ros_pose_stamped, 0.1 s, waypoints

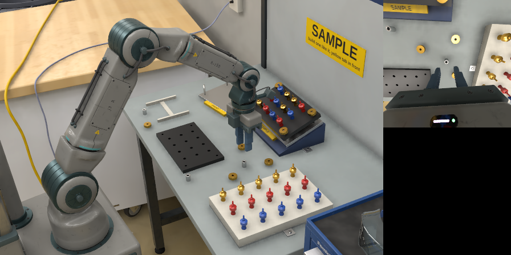R 580 3 888, -1 0 -100, 1 -100 0, 32. Base. Camera -124 -1031 1782, 38 74 -55, 86 -50 -7
pose: {position: {x: 0.5803, y: 0.0031, z: 0.8882}, orientation: {x: 1.000, y: 0.004, z: -0.006, w: 0.001}}
gripper: {position: 0.0320}
base: {forward: 0.0000, left: 0.0000, turn_left: 0.000}

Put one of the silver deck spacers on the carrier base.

pose: {position: {x: 0.5844, y: 0.0038, z: 0.8440}, orientation: {x: 1.000, y: 0.000, z: 0.000, w: 0.000}}
